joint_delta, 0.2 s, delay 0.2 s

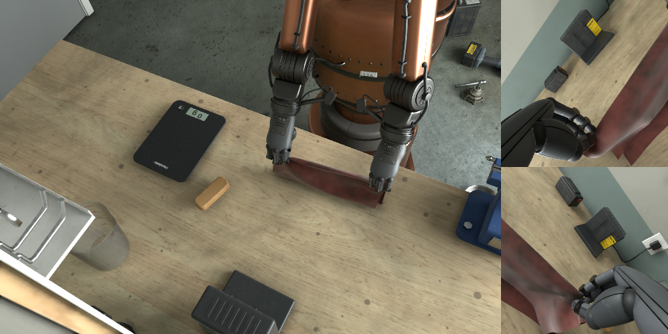R joints -39 60 -31 101 16 -4 0, 546 -5 107, -4 0 -100, 99 11 -4, 0, tips 14 38 101, 17 50 105, 4 48 104, -10 45 102. L joints -26 52 -42 115 -25 -16 34, 517 198 101, -4 1 -100, -99 -11 4, 0, tips 14 -39 101, 18 -49 105, 3 -47 104, -10 -44 103. Torso joints 266. Camera 1028 291 999, -40 -34 -85, -48 87 -12

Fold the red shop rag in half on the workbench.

R558593516361499549501501t502511495i499489496m500497499r500500500 L587563568380478546512500t501489495i499510496m500502499r500500500
